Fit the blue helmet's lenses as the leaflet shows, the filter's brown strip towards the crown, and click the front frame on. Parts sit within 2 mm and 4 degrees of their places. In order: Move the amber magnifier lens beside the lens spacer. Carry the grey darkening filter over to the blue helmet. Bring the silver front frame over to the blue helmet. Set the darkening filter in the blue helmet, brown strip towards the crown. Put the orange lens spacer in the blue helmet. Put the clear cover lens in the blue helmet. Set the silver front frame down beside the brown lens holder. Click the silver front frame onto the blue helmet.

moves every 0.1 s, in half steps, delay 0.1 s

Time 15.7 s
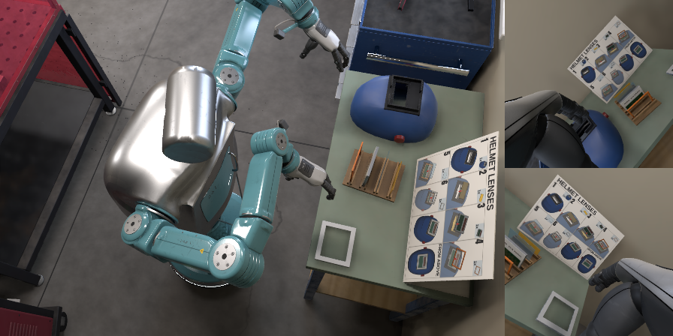C566 R522776360500600500592500461096t515488623i521606624m504606625e479731299 L534760449500600500408500539096t515512623i521394624m504394625e484757509

hold
B502505500
B506516500
B510531500
B514543501
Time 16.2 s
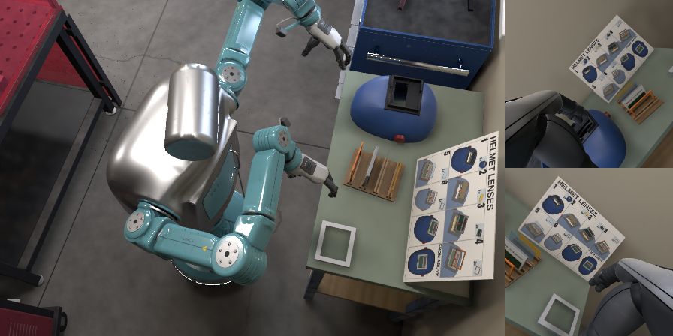C566 R525776363500600500592500461096t515488623i521606624m504606625e481731301 L537760452500600500408500539096t515512623i521394624m504394625e486757511

B516548501
B516547500
B513539500
B509526500
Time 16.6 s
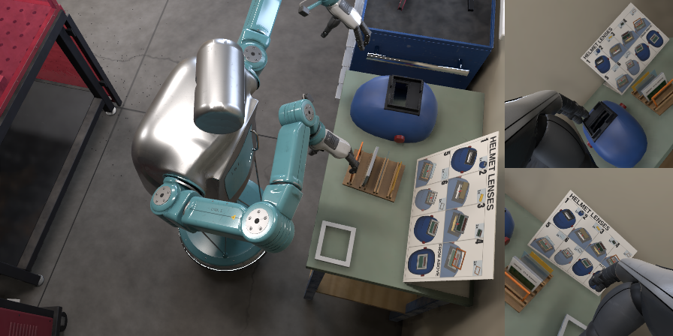C566 R540777380500600500592500462096t515488623i521606624m504606625e495731317 L552760469500600500408500539096t515512623i521394624m504394625e500757527

B504511500
hold
hold
hold
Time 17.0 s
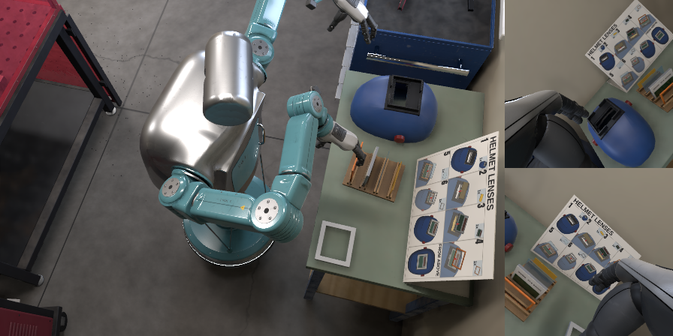C566 R543776384500600500592500462096t515488623i521606624m504606625e500731323 L555760472500600500408500539096t515512623i521394624m504394625e505757533

hold
hold
hold
R504504498503500500500t500502501i500498501m500498500 L502502494499500502500t500498501i500502501m500502500
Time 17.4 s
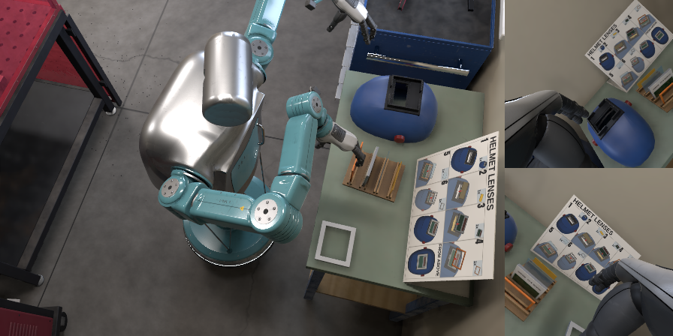C566 R543776384500600500592500462096t515488623i521606624m504606625e500731323 L555760472500600500408500539096t515512623i521394624m504394625e505757532

R510512497504500498500t500507501i500493501m500492500 L509504489496500505500t500493501i500507501m500508500
R518520493508500496500t500511501i500489501m500488500 L514508478492498507500t500489501i500511501m500512500
R524526488514500495500t500512500i500487500m500488500 L520510468490498510500t500488500i500513500m500512500
R531534486519500492500t500512500i500489500m500488500 L525510458487498513500t500496501i500501500m500501500
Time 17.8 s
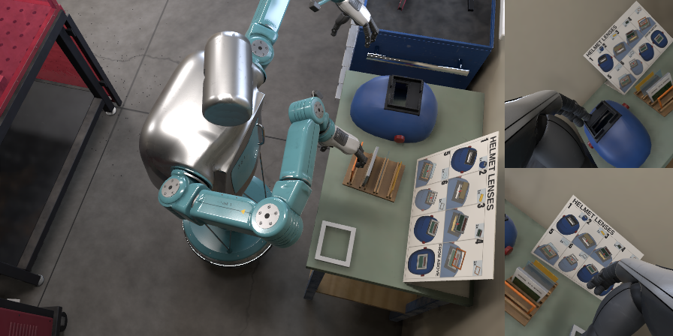C566 R546779383502600505592500462085t515497624i521596626m504597625e500733321 L557761469496600496407498538084t515503624i521404626m504403625e509758531

R538540484520500490500t500512500i500489500m500488500 L530512452486496515500t500482501i500510501m500506500e601548454
R541544483522500492500t500514500i500488500m500488500 L532512449485496516500t500496500i500503500e579534457
R539542485522500492500t500513500i500489500m500488500 L532512449485496516500t500488500i500509500m500505500
R541544483523500490500t500511500i500488500m500488500 L531514450485496516500t500506499i500497499e539512472
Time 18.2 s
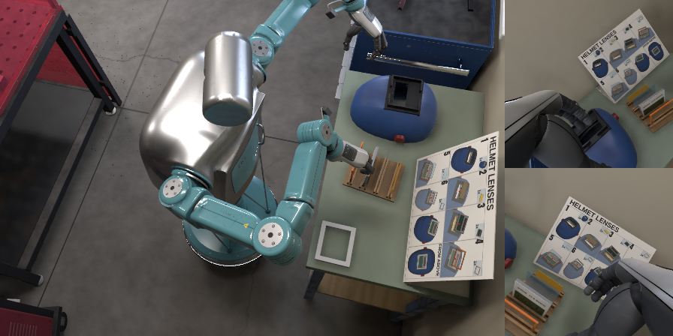C566 R554788380508598520592500462054t515512624i521581625m504582625e500742313 L563764458485598485407491536065t515491625i521412626m504410625e527766523

R542546482523500490500t500509500i500488500m500488500 L531516450483496515500t500504499i500498499e528506476
R540548481523500490500t500509500i500489500m500489500 L531516450483496515500t500506499
R541548483523500490500t500508500i500494500m500495500 L532518452483496515500
R541550486523500490500t500503500i500497500m500496500 L534518450483496515500
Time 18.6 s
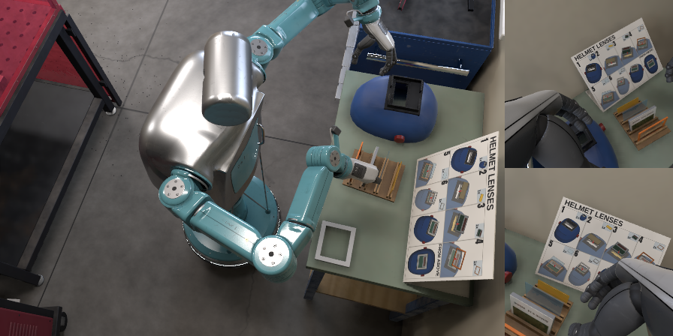C566 R563798377514592536592500462029t515524624i521567626m504568625e499754305 L569767447474593473408484535070t515495624i521411625m504410625e535769517

R539550485522500492500t500503500 L530516448482496517500
R539548482520502490500t500504499i500495499m500497499 L529516449482496517500
R541546483521502489500t500501500i500499500m500499500 L531516450483496515500
R541546483523500490500t500501500i500501500 L531518450485496516500
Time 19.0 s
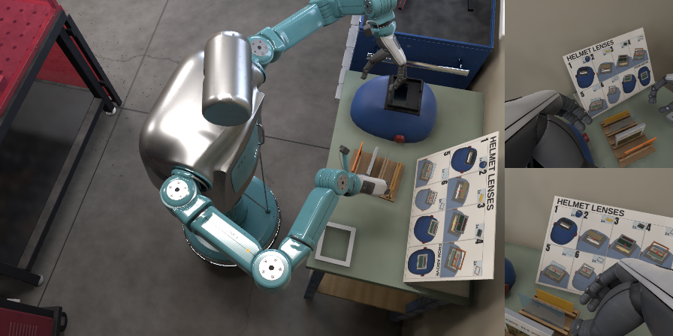C566 R572808374521584550592500461021t515528624i521563625m504565625e497766301 L575770436464585461409477535070t515496624i521411625m504410625e542773510

R539546485523500490500m500501500 L530518448485496516500
R541546486523500490500i500501500 L530514448483496515500
R539546485522500492500 L528514451483496515500
R534540486519502492500 L526514457485496513500
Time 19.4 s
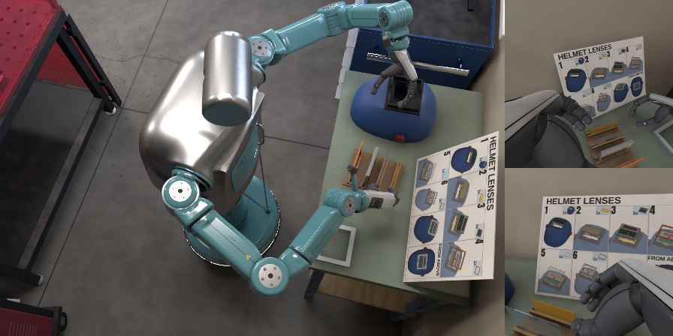C566 R581817372526573563592500462022t515528624i521565625m504565625e494778299 L581773424455575451411470536070t515496624i521411625m504410625e547777502

R527532488516502492500 L523512464489498511500
R521522493512500494500 L515508474492498507500
R514514495 L511504483495498504500
R507506498502500497500 L503504492
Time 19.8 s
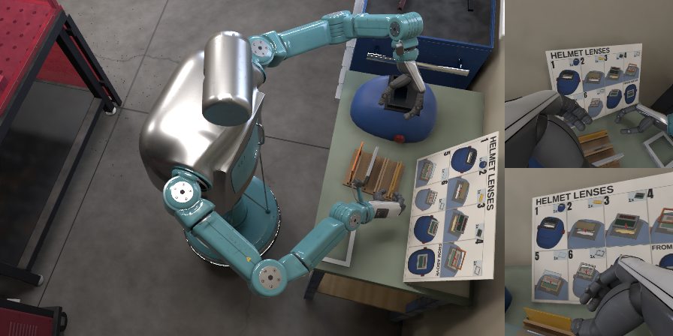C566 R587823370529565570592500462022t515528624i521565625m504565625e493786300 L585775417451567445413466537070t515496624i521411625m504410625e550780496

L501502498
R500500500500502500500
hold
hold
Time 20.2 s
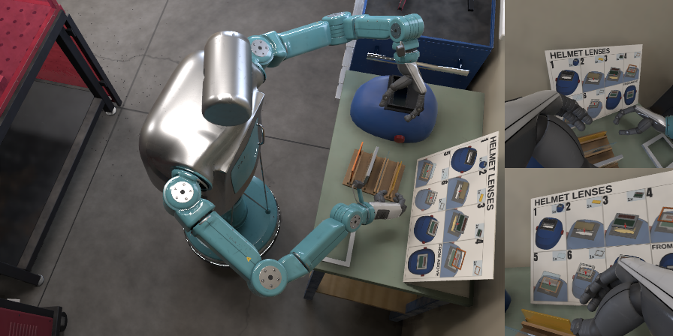C566 R587824370530564570592500461022t515528624i521565625m504565625e493787300 L586775416450567444413466537070t515496624i521411625m504410625e550781496

R502504504
R504510508
R509518517
R512524524500498500500
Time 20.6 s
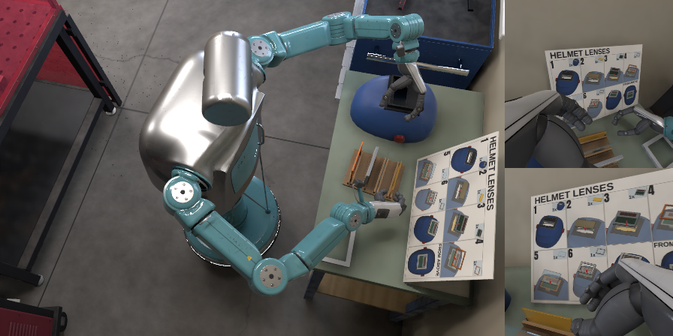C566 R588825371530565570592500461022t515528624i521565625m504565625e494787301 L586775416450567444413466537070t515496624i521411625m504410625e550781496

R514528528
R515530527
R516530528
R516528525
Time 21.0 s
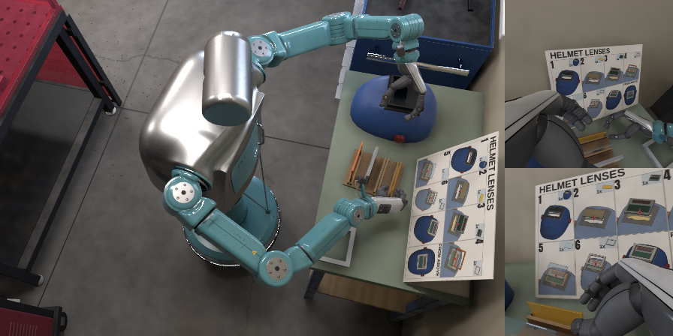C566 R591831377529565571593500462022t515528624i521565625m504565625e497791307 L586775416450567444413466536070t515496624i521411625m504410625e550781496

R511522521500500500500
R507514513
R502508507
hold
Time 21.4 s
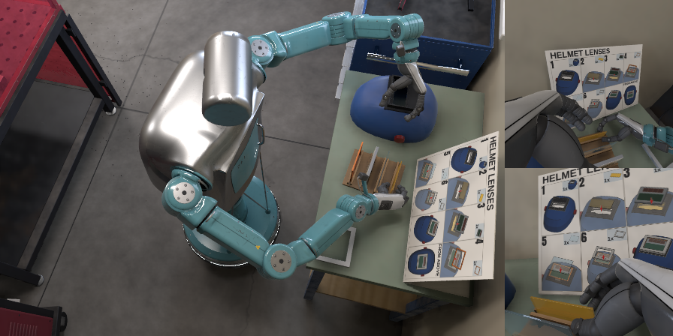C566 R593836381529564571593500462022t515528624i521565625m504565625e499794312 L586775416450567444413466537070t515496624i521411625m504410625e550781496

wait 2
Rt500505500i500495500m500496500
hold
Ri500495500m500496500
Rt500504500i500494500m500495500
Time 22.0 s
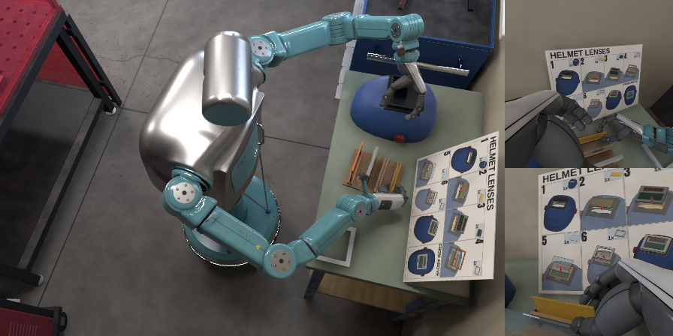C566 R593836381529564571593500462016t515532624i521562626m504563625e499794313 L586775416450567444413466537070t515496624i521411625m504410625e550781496

Rt500504500i500495500
Rt500504500i500494500m500495500
Rt500504500i500494500m500495500
Rt500504500i500494500m500495500
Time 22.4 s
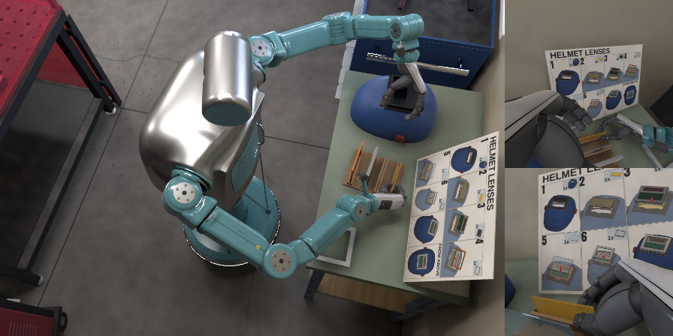C566 R593836381529564571593500462006t515536624i521556626m504558625e499794313 L586775416450567444413466537070t515496624i521411625m504410625e550781496

Rt500504500m500495500
Rt500503499i500496499m500500499
Rt500509497i499493497m500499499
Rt501515494i499490495m500497497
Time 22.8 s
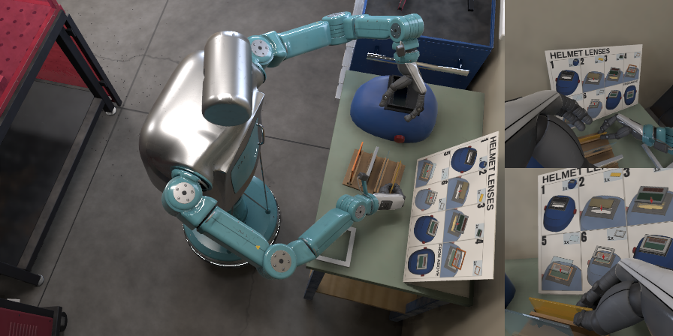C566 R593836381529564571593500462000t515538625i521552626m504554626e499794312 L586775416450567444413466537070t515496624i521411625m504410625e550781496

Rt502516494i499489495m500496498
Rt502516494i499488495m500495498
hold
hold
R500498500
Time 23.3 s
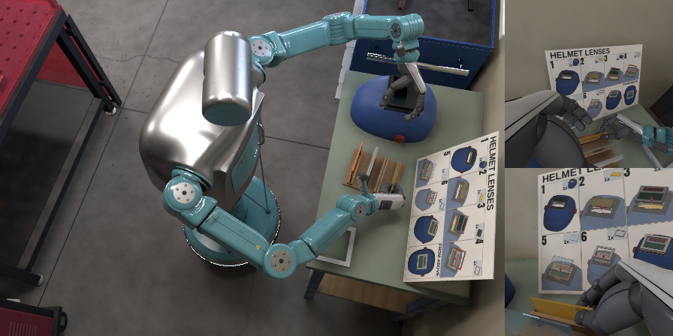C566 R593836381529565571593500462000t515539624i522552626m504553625e499795313 L586775416450567444413466537070t515496624i521411625m504410625e550781496

R500494500
R500488497
R500482497
R500472500
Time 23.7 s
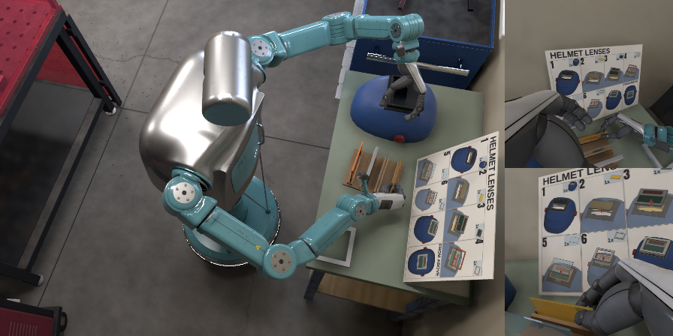C566 R593834381529565571593500462000t515539624i522551626m504553625e499794312 L586775416450567444413466537070t515496624i521411625m504410625e550781496

R499462502
R498444499
R500430497e508452483
R501420498e509444485
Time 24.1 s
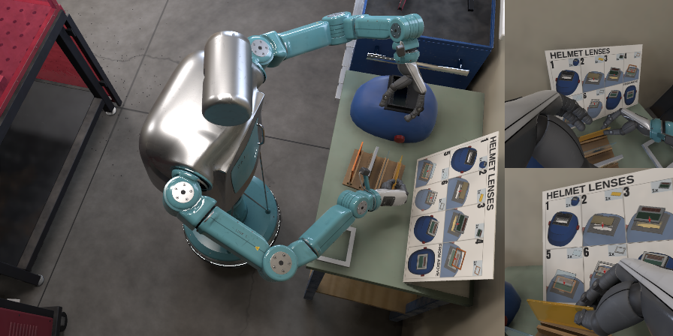C566 R593824381529564571593500462000t515539624i522551626m504553625e500789310 L586775416450567444413466537070t515496624i521411625m504410625e550781496

R502420501498498499500e507446491
R496428505495494494500
R490442510490492490500
R485458513484488485500
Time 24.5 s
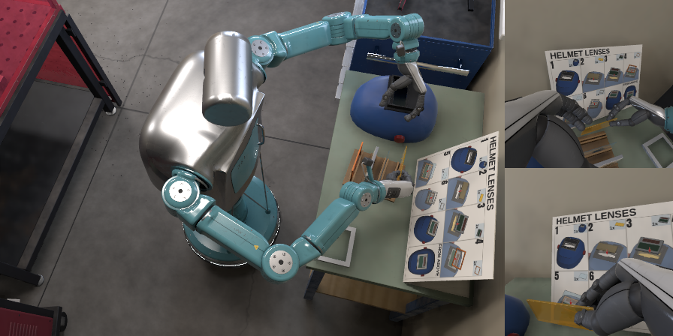C566 R592808381529565570593496464000t515539624i522551626m504553625e501778307 L586775416450567444413466537070t515496624i521411625m504410625e551781495

R482470517480484480500 L500500500
R479478517479484478500
R479476517479484478500
R481476515479482478500
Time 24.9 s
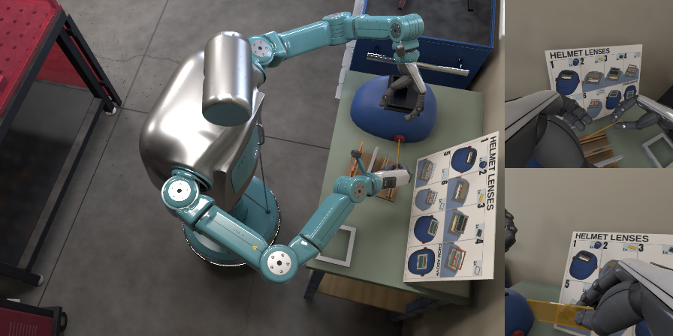C566 R588802384532571563595478477000t515539624i522551626m504553625e500774306 L585775416450567444413466537070t515496624i521411625m504410625e551781496

R481478515479482478500
R481478515479484478500
R481478515479484478500
R479480514479482478500
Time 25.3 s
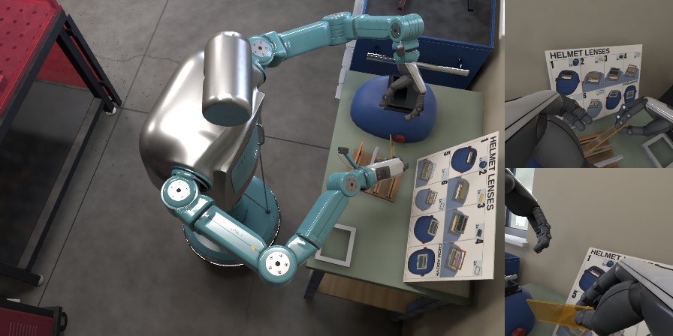C566 R584797387537575555592460493000t515539624i522551626m504553625e500771305 L586775416450567444413466537070t515496624i521411625m504410625e551781496

R479478514479482478500
R479478514479484478500
R478478516479484478500
R478478516479482478500
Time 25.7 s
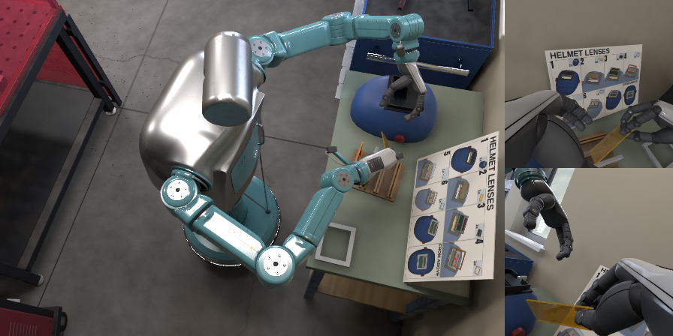C566 R580793390543577548584446512000t515539624i522551626m504553625e499768303 L586775416450567444413466537070t515496624i521411625m504410625e551781496

R478478516479482478500
R479478517479484478500
R479478517479484478500e498492499
R481480515479482478500e500500500
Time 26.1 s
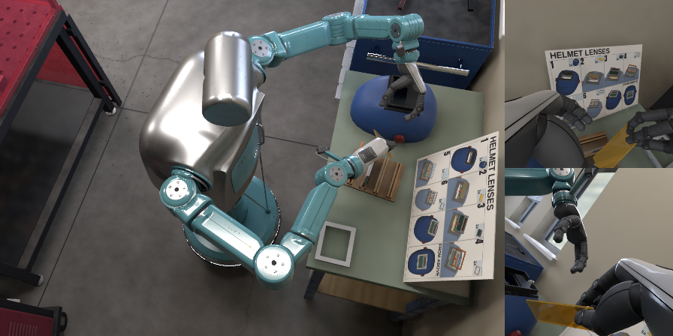C566 R576788393550577541571437531000t515539624i522551626m504553625e498764303 L585775416450567444413466537070t515496624i521411625m504410625e551781496

R479480514479482478500e496502495
R479480514480484480500e496500495
R482482514482486481500e498500499
R487488510485490486500
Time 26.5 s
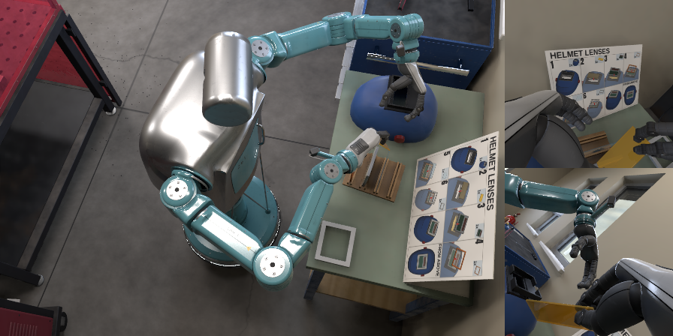C566 R572783396557574536556434550000t515539624i522551626m504553625e498764302 L585775416450567444413466537070t515496624i521411625m504410625e551781496

R491494505492494491500e500502500
R495496504496496495500e500506500
hold
hold
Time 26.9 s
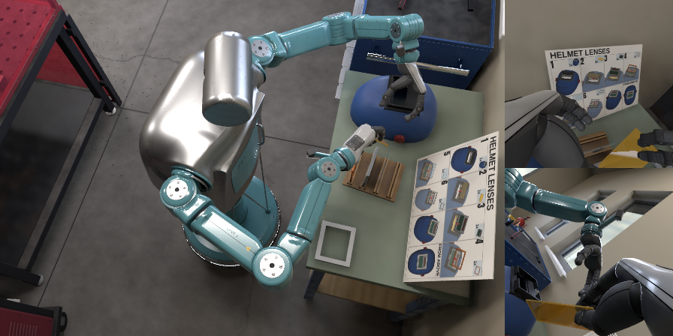C566 R570782397560573534549433556000t515539624i522551626m504553625e498764302 L586775416450567444413466537070t515496624i521411625m504410625e551781496

hold
L495506496499498502500
L490512490497498500500
L482520484496496499500
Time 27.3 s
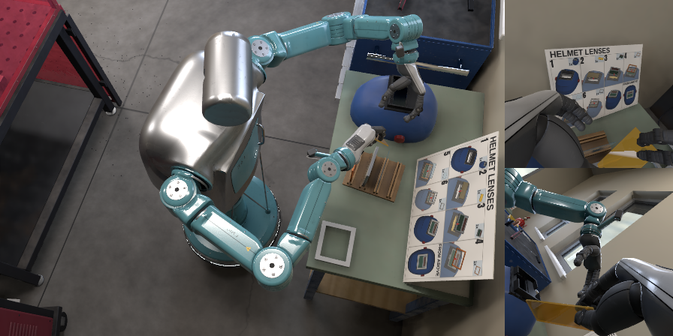C566 R570782397560573534549433556000t515539624i522551626m504553625e498764302 L585776416450566443413466536070t515496624i521411625m504410625e550781496

L474530478494496501500
L471536472493496502500
L473536469493496502500
L476532472496496502500
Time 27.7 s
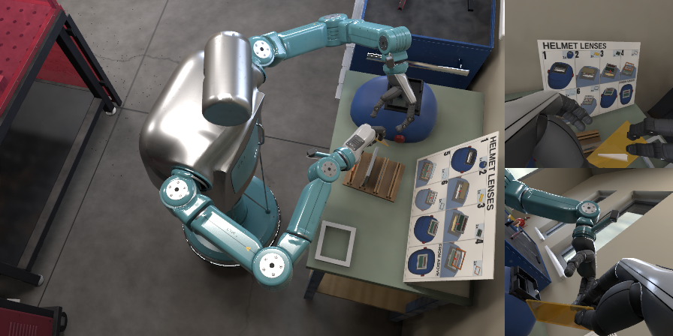C566 R570782397560573534549433556000t515539624i522551626m504553625e498764302 L580783410452563439412467535070t515496624i521411625m504410625e548785498

L481526475e494510508
L485520481498498499500e498506503
Rt503516494i498488495m501495498 L488516483e498508499
R500500500 L490512487500500500500
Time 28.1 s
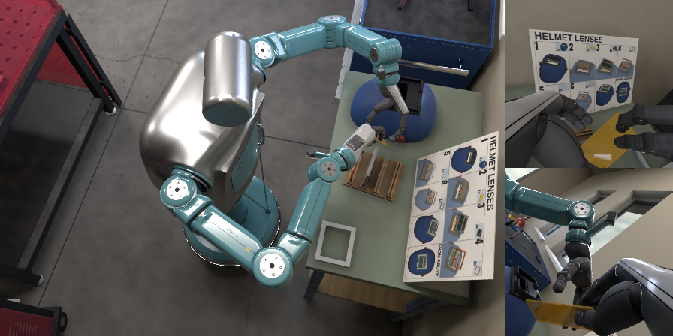C566 R570782397560573534549433556000t515539624i522551626m504553625e498764302 L576788405453562437412467534070t515496624i521411625m504410625e547788499

L492508491
hold
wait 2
Lt500494500i500507500m500505500
hold
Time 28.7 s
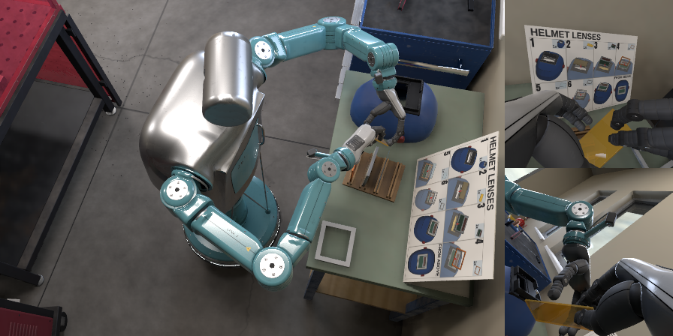C566 R570782397560573534549433556000t516539624i522551626m504553625e498764302 L574789404453562438412467534070t515496624i521411625m504410625e547789499

Lt500494500i500507500m500505500
Lt500495500i500506500m500505500
Lt500495500i500505500m500505500
Lt500496500i500505500m500505500
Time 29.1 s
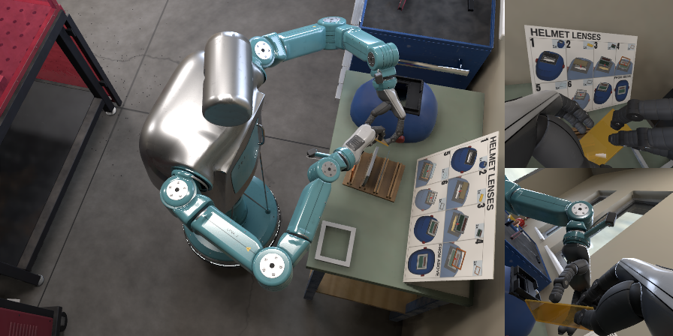C566 R570782397560573534549433556000t516539624i522551626m504553625e498764302 L574789404453562438412467534057t515489624i521419625m504416625e547789499

Lt500496500i500504500m500505500
Lt500501500i500500501m500505500
Lm500505500
Lt500499500m500501500
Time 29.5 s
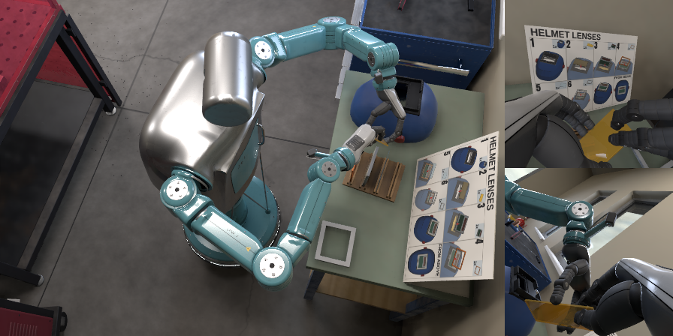C566 R570782397560573534549433556000t516539624i522551626m504553625e498764302 L574789404453562438412467534049t515487624i521422625m504422625e547789499

Lt500494500i500503500
Lt500490499i500506499m500502499
Lt500489499i500507499m500504499
hold
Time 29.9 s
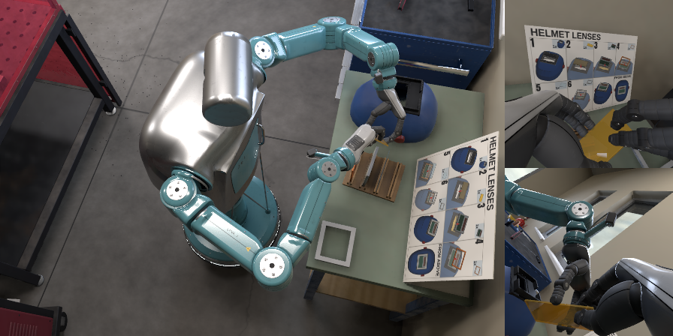C566 R570782397560573534549433556000t516539624i522551626m504553625e498764302 L574789404453562438412467534047t515485624i521423626m504423625e547789499

Lt500489499i500508499m500506499
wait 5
Rt502508498i498494498m500497499
Rt499500500i500499500m500499500
Rt500499500i500501500m500501500
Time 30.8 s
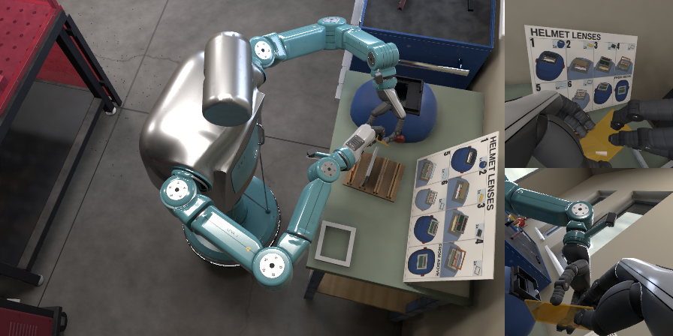C566 R570782397560573534549433556000t516539624i522552626m504554625e498764302 L574789404453562438412467534046t515485624i521424626m504424625e547789499

Rt500499500i501502500m500502500
Rt500499499i500502499m500503499
Rt500498500i500503500m500503500
Rt500491500i500511500m500508500
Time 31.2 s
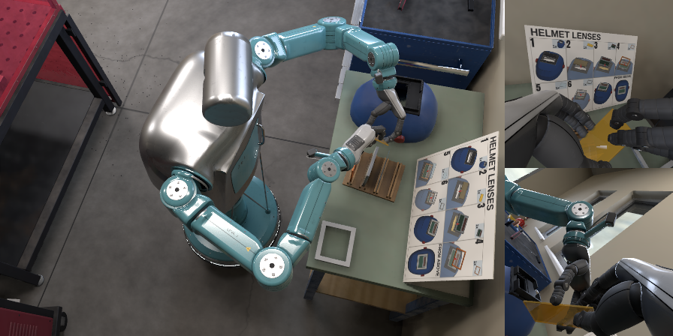C566 R570782397560573534549433556003t516537624i522553625m504556625e498764302 L574789404453562438412467534046t515486624i521424626m504424625e547789498

Rt500492500i499510500
Rt500495500
Rt500499500
hold
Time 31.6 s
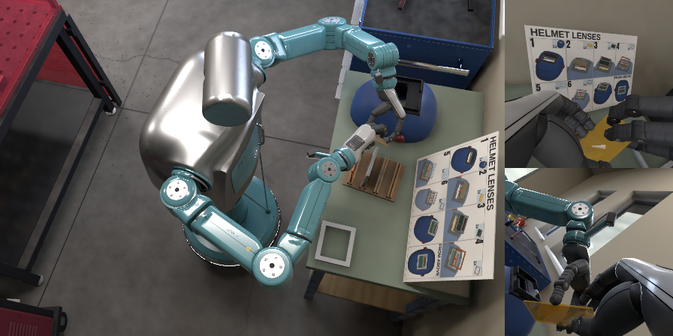C566 R570782397560573534549433556019t515529624i521563625m504563625e498764302 L574789404453562438412467534042t515483624i521426625m504426625e547789499

Lt501491499i500505499m500504500
Li500505499m500504500
Lt500500501i500502501m500503501
Lt499500501i500501501m500504500
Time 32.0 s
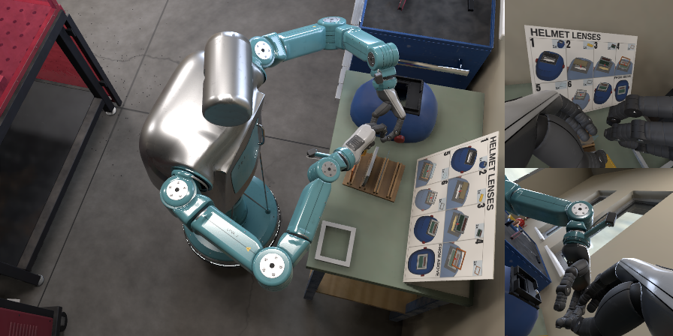C566 R570782397560573534549433556019t516529625i521564625m504564625e498764302 L574789404453562438412467534023t516471623i521434624m504432625e547789499

Lt499500501i500501501m500504500
Lt499497500i500504500m500505500
Lt500496500i500504500m500504500
Lt500496500i500505500m500504500
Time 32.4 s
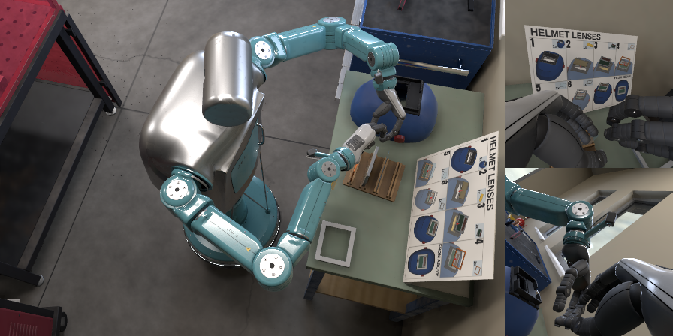C566 R570782397560573534549433556019t516529625i521564625m504564625e498764302 L574789404453562438412467534019t515471624i521436625m504436625e547789499

Li500504500m500504500
Lt500497500i500505500m500504500
Lt500497500i500505500m500504500
Lt500496500i500505500m500504500
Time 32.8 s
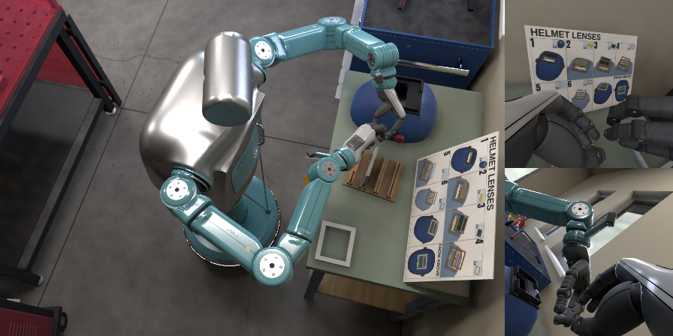C566 R570782397560573534549433556019t516529625i521564625m504564625e498764302 L574789404453562438412467534010t515467624i521442625m504441625e547789499

Li500505500m500504500
Lt500496500i500505500m500505500
Lt500496500i500504500m500505500
Lt500496500m500504500
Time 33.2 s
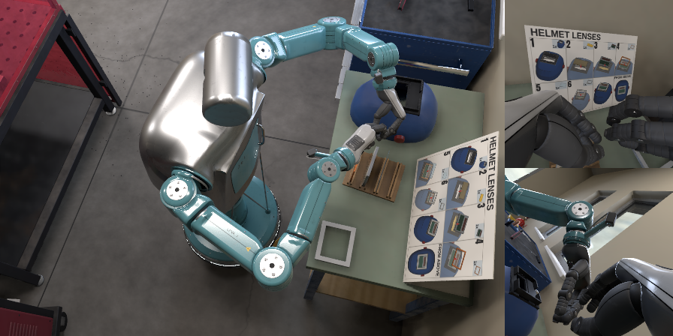C566 R570782397560573534549433556019t516529625i521564625m504564625e498764302 L574789404453562438412467534001t515463624i521447626m504447625e547789499

Lt500496500
Lt500496500
Lt500498499i500503499m500501500
Lt500495498i499505498m500502499
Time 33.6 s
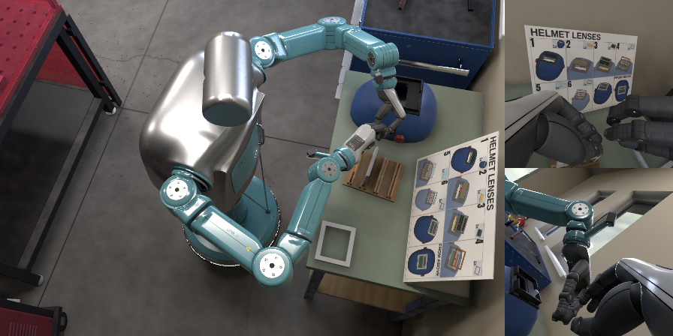C566 R570782397560573534549433556019t516529625i521564625m504564625e498764302 L574789404453562438412467534000t515460625i521448626m504450625e547789499

R494492495e495502494 L502498501t500502500i500498500m500495501
R485482491e490504487 L504494505t500519501i501480502m499477502
R472470484502502501500e482490478 L509488512t500533501i502465501m500467501
R463462476502504504500e475474473 L512482517t500532500i500471500m500468499
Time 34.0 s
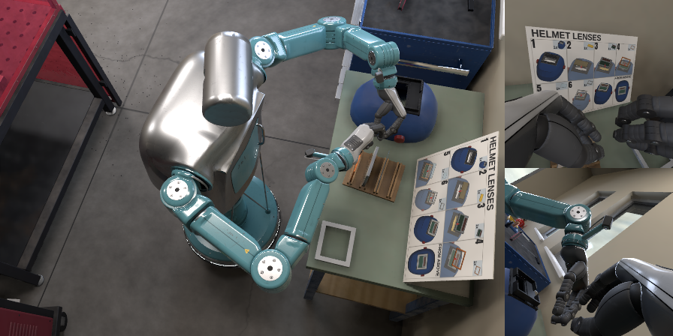C566 R568779396560573534550433555019t516529625i521564625m504564625e497765300 L575788405453562438412467534016t515469625i522438627m504437627e547789499

R458468473504508511500 L516476522i499479498
R461480472509512517500 L515472527503502500500m500491499
R464492472513516523500 L511472531505502496500
R465502473515520527500 L506476532509504495500
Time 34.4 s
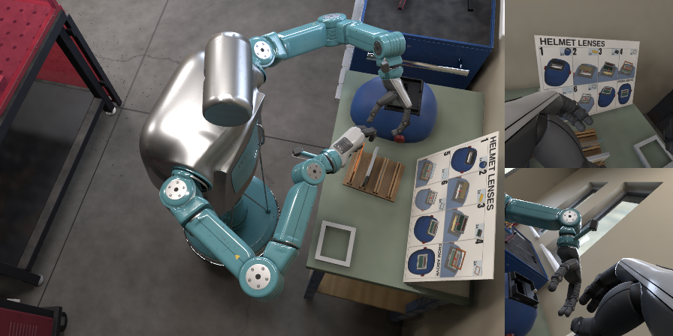C566 R559774390555576534559435548019t516529625i521564625m504564625e491760295 L578783410453563439412467534068t515495625i521411626m504411625e547787499

R467504474515520527500 L496480532512504494500
R468504473515520527500 L488484529516506492500
R468504473514520528500 L484486528517508491500
R468504473514520528500 L482488529519508492500
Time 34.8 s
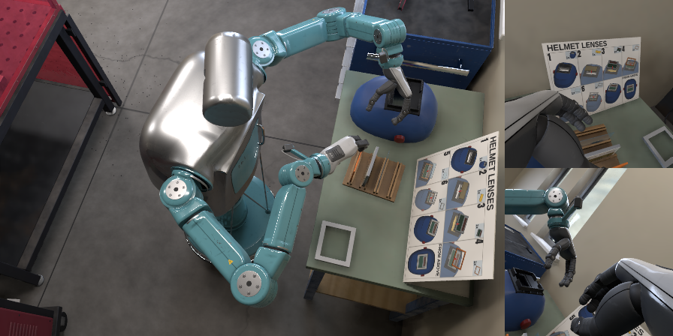C566 R551775384545582535577445531019t516529625i521564625m504564625e487759291 L577779417454571447411469534070t515496625i521411626m504411625e547782501

R468504473515522527500 L484488531519506492500
R467504474516522528500 L482486529519508489500
R468504473514520528500 L481486531519508489500
R470504474514520528500 L481486531519508492500
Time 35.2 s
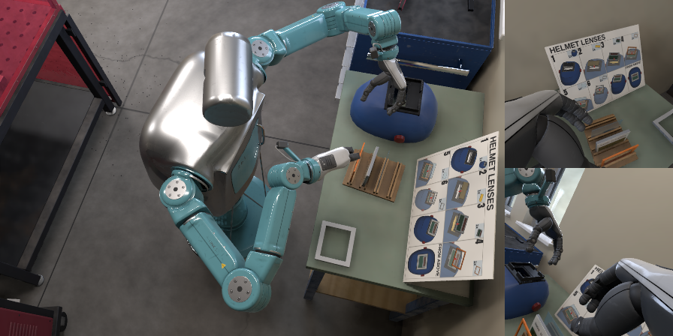C566 R544776379533586539591460512019t516529625i521564625m504564625e483757288 L573777424458581460411471535070t515496625i521411626m504411625e547778503

R470504474515520527500 L480486530519508492500
R468506473515520527500 L480486530520508490500e497472508
R468508470515520527500 L480486530520506490500e493464512
R466506469515520527500 L481488528519508492500e491466515
